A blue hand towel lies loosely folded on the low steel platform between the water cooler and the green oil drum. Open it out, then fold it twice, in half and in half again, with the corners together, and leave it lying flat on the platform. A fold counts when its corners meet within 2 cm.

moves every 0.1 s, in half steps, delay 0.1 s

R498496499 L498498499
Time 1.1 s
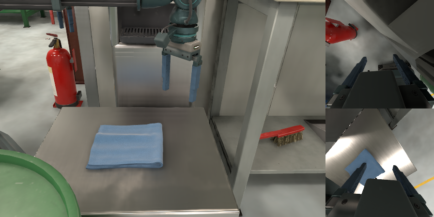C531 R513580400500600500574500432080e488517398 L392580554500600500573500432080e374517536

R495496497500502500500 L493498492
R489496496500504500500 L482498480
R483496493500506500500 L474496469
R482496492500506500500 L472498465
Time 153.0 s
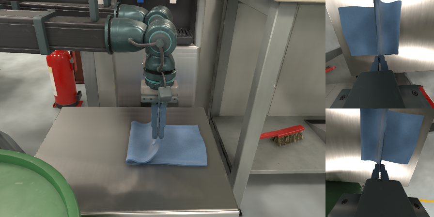C531 R500598378500600500600500504005e475535380 L499598415500600500400500496004e474535419

hold
hold
hold
L497496501
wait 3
R506496501 L506496501
R513496501501500503500 L513496501500500496500
R518496501499500506500 L522496501500500493500
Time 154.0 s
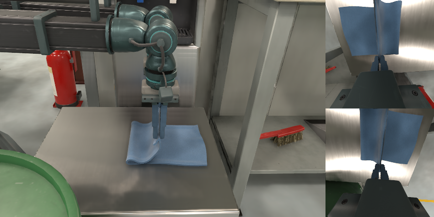C531 R502598379499600500600501504005e477535380 L501598415501600500400501496004e475535419

R522496499500500507500 L524496502500500493500
R523494500500500507500 L527496502501500494500
R522494499499500506500 L525494501502500492500
R519494499499500506500 L522494501501500491500
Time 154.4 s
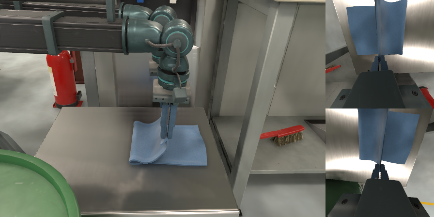C531 R506598379494600500600506504005e485535380 L506598415506600501400506496004e477535418

R516494500500500504500 L518494501
hold
L502496501501500498500
hold
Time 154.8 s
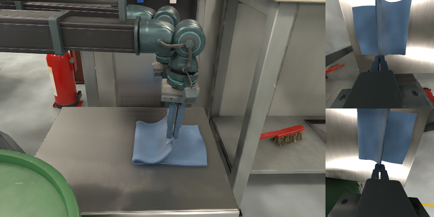C531 R509598379492600500600508504005e489535380 L509598416509600500400509496004e478535419

hold
R509494501500500504500 L509494501500500496500
R518494501499500509500 L515494502500500493500
R514494499499500506505
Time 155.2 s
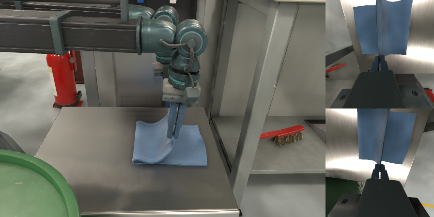C531 R511598379489599500599511504005e493535380 L511598416511599500401511496004e479535419

hold
R498494499 L500494500501500498500
hold
hold
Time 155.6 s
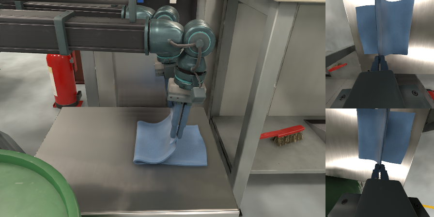C531 R511598379488599500599512504005e494535380 L511598416512599501401512496004e478535419

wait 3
R498496499 L497496501
R498506499e501510498 L497506501e500510500
R498522499e501526498 L497522501e500526500
R498538499e501540498 L499540502e500540500
R498546499e501546498 L500546500e503546499
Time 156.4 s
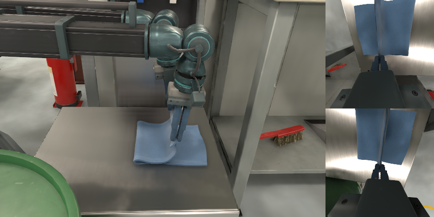C531 R511603379488599500599512504005e494540380 L511602416512599500401512496004e478540419

R500544500e501546498 L500544500e500546500
R500534500e503538499 L497534501e498538499
R498516499e503520499 L497516501e498520499
hold
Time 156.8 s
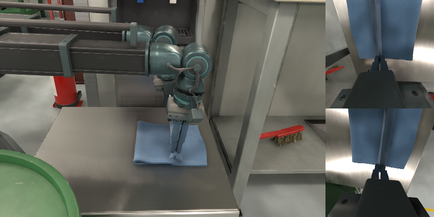C531 R511611379488599500599512504005e494548380 L511611416512599501401512496004e478548419

hold
hold
hold
R504494500501500503500 L506494501500500496500
R511494502499500506500 L513494501500500493500
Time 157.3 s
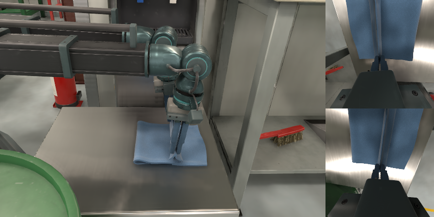C531 R511611379488599500599512504005e494548380 L511610416512599500401512496004e478548419

R518492501499500509500 L518492501501500491500
R519492499499500509500 L518492501501500491500
R517492498499500509500 L517492498501500491500
R513492501500500507500 L514492499501500491500
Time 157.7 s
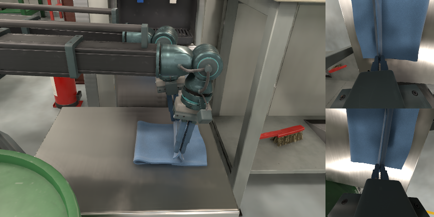C531 R515610379482598500598518504005e502548380 L515610416518598500402518496004e479548419

R509494501 L509492501
L502494501
hold
hold
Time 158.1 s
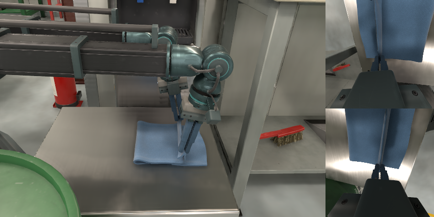C531 R517610379480598500598520504005e504548380 L517609416521598501402521496004e478548419

R504494500498500503490 L504494500500500496490
R509492501499500506540 L511492502501500494540
R507492500500500504540 L509494501500500496540
R503494499499500502540 L503494499501500498540
R498494499500500500540 L500494500500500500540
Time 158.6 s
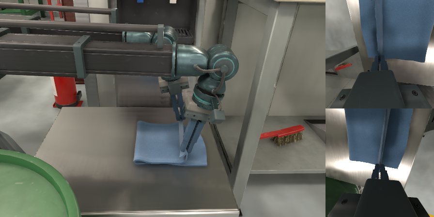C531 R518609379477597499597523503005e508548380 L518609416523597501403523496022e479548419

R497494501500498500540 L498494499500500500540
R497494501500500500540 L498496499500500500534
R499496502500500500540
R500496500500500500527
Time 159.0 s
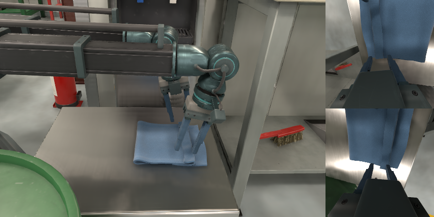C531 R518609379477597499597523504045e508548380 L518609416523597501403523496057e479548418

L499494502
hold
hold
hold
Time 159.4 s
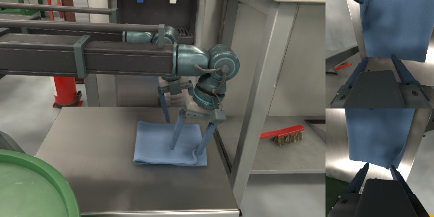C531 R518609379477597499597523504071e508548380 L518609416523597501403523496070e479548419

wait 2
R502496501500500496500 L486494501499500497500
R506498501501500494500 L471492502500500496500
R512498500501500491500 L459492504501500494500
R514500499500500488500 L459492504500500493500
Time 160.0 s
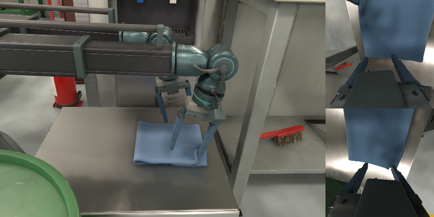C531 R519610379479598500598521504071e507548380 L515609416525597501403525496070e472548419

R516500500501500487500 L453490505501500491500
R518500501501500487500 L449490508501500491463
R519498499501500487500 L445490507501500491500
R518498501501500487500 L442490508501500491500
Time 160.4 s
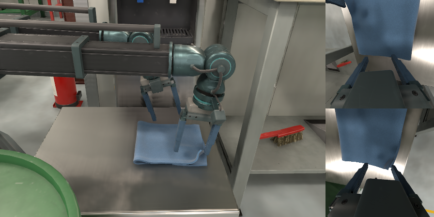C531 R524611379489599500599511504071e505548380 L503607418531595501405532497069e459548420

R516498500501500487500 L439488506500500488500
R516496500501500487500 L435488508500500488500
R513496501500500488500 L434488510502500489500
R509496501501500491500 L433488512502500489500
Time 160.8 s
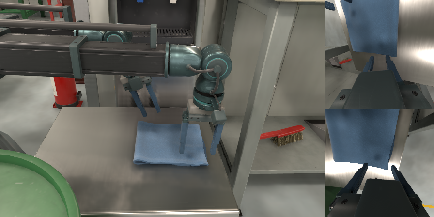C531 R527611379497600500600503504071e503548380 L492606419538593501408538496033e441548422

R504496500 L432488514502500489500
L434486515500500488500
L437486517499500490500
L439486518499500490500
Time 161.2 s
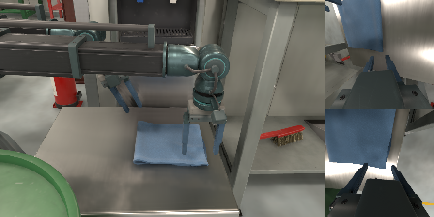C531 R528611379500600501600500504071e503548380 L478604422545589502411545497033e423548425

L440486516501500491500
L440486516502500489500
L443486515501500491500
L445488515501500491500
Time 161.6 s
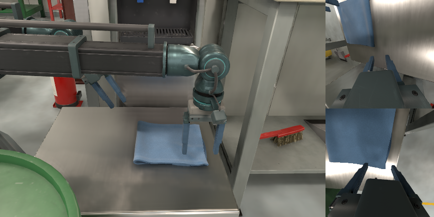C531 R528611379500600501600500504071e503548380 L466602426551586502414551497033e407548428

L453488514501500491500
L454488515501500494500
L460490514501500494500
L466490510500500496500
